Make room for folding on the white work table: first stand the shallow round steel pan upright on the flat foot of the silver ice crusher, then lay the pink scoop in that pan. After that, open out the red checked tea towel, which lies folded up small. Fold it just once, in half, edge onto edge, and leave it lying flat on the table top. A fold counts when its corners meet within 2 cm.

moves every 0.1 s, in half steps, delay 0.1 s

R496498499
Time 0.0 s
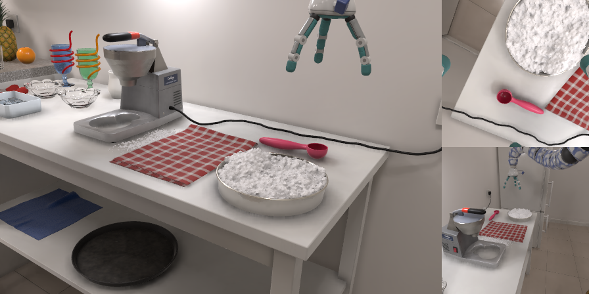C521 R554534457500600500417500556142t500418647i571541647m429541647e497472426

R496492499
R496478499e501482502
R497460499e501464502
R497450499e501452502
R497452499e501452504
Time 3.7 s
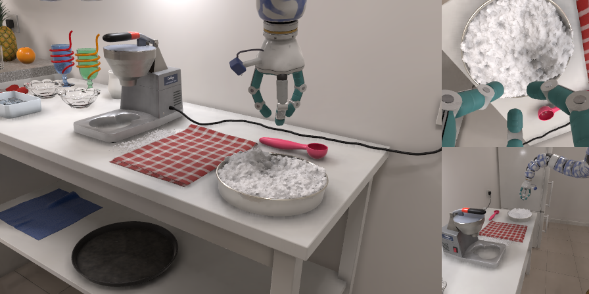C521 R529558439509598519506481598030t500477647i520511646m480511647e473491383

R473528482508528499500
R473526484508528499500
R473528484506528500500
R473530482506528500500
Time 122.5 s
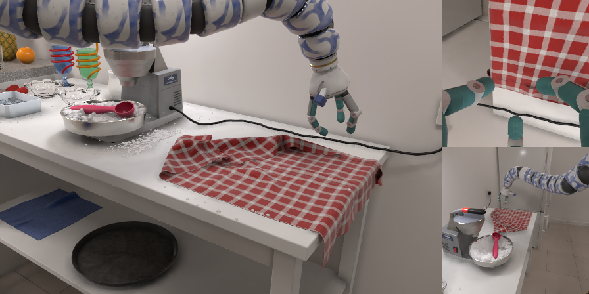C521 R570572478535593514445508583052t500466646i529517647m471517647e488509434

R409480476496504518500e499498429
R397480472495504523500e500492432
R397482472495504523500e500492439
R412482478496504520500
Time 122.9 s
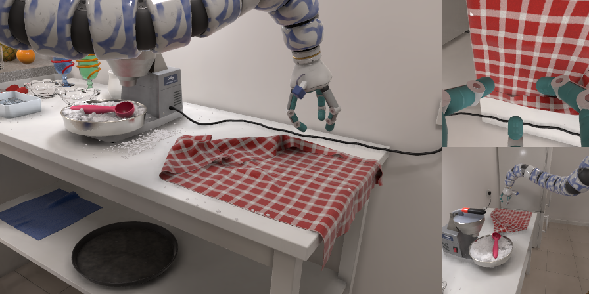C521 R554570474526596510446505584052t500466646i529517647m471517647e487509422

R435486484497504516500e508508468
R463490490
R483492495
hold
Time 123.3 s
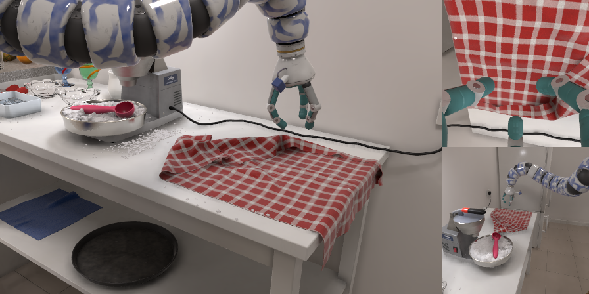C521 R546568472520598509447503585052t500466646i529517647m471517647e488510418

hold
R497496499501500502500
hold
hold
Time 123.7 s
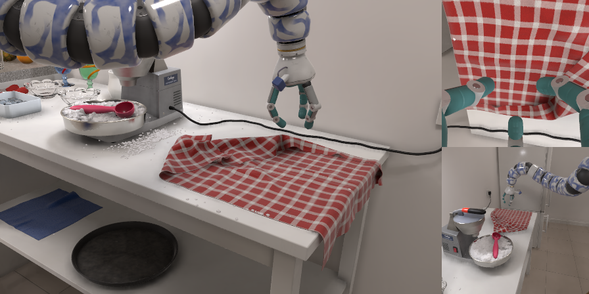C521 R546568471519598509447503585052t500466646i529517647m471517647e488509418

R496498501
R497498503
hold
hold
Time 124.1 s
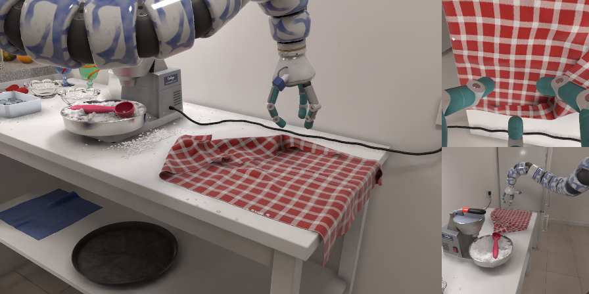C521 R546568472519598509447502585052t500466646i529517647m471517647e488509418

R498498501
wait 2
Re500502500
R497498499
Re496498499
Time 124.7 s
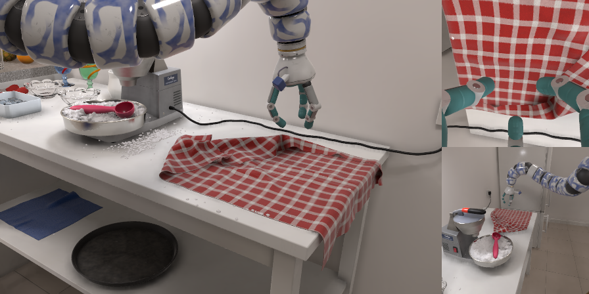C521 R546568472519598509447502585052t500466646i529517647m471517647e488510418

R496500499
Re494490502
Re492484503
Re491478505
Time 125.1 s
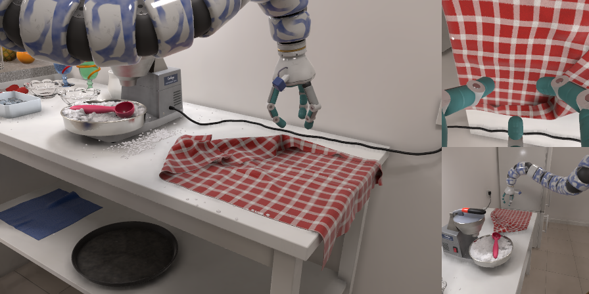C521 R546568472519598509447502585052t500466646i529517647m471517647e487508419

hold
Re492484503
R498498501e491482505
Re489476506
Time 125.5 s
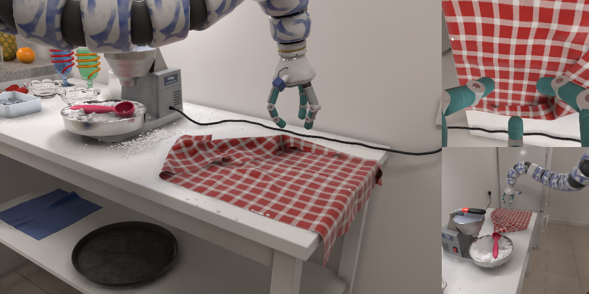C521 R546568472518598509447502585052t500466646i529517647m471517647e486505419

Re490474508
Re489474506
Re489476506
hold
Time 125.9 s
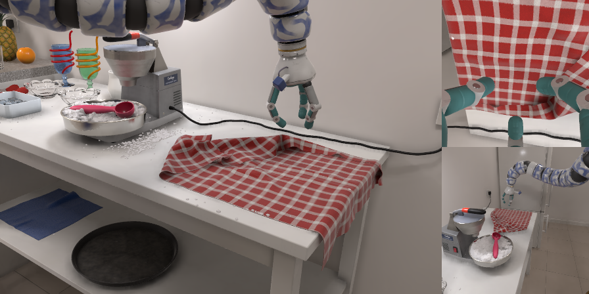C521 R546568472518598509447502585052t500466646i529517647m471517647e485501421

Re493480505
hold
R497492499e495480504
Re497486503
